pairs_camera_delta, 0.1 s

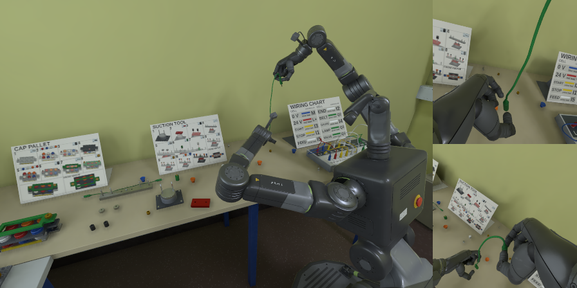R 295 -286 978, -20 93 30, -53 -36 77, 2, tips 18 34 106, 18 56 109, 6 45 63, -10 43 56, -22 42 50. L 273 -23 1088, 69 34 64, 53 38 -76, 19, tips 17 -23 107, 17 -71 108, 6 -44 74, -10 -40 66, -21 -39 59. Base. Camera 1496, -6 -89 -46

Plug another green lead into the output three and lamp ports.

R: position x=+0 y=+0 z=+0 rotation rx=+0.1 ry=+0.0 rz=+0.0 grip=-2 thumb thumb_x=+0 thumb_y=+4 thumb_z=-2 index index_x=+1 index_y=-6 index_z=-3 middle middle_x=+0 middle_y=+0 middle_z=+0 ring ring_x=+0 ring_y=+0 ring_z=+0 little little_x=+0 little_y=+0 little_z=+0 | L: position x=+2 y=-1 z=+0 grip=-5 thumb thumb_x=+1 thumb_y=-4 thumb_z=+0 index index_x=+1 index_y=+4 index_z=+0 middle middle_x=+0 middle_y=+0 middle_z=+0 ring ring_x=+0 ring_y=+0 ring_z=+0 little little_x=+0 little_y=+0 little_z=+0 | base forward=+0 left=+0 turn_left=+0.0
